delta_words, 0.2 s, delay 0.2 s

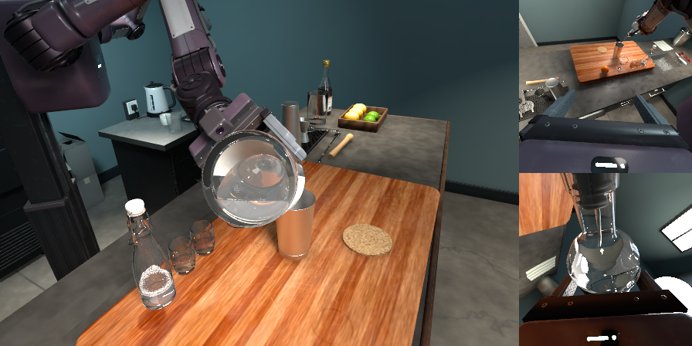R -2 184 331, 46 26 -85, 74 -64 21, 92. L -219 49 1112, 43 58 -69, -82 -7 -57, 110. Camera 495, -2 47 88, 100 4 0

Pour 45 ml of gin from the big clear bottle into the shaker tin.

R left 1 up 4 near 1 tipnear 1 close 11 L left 1 away 1 tipaway 0
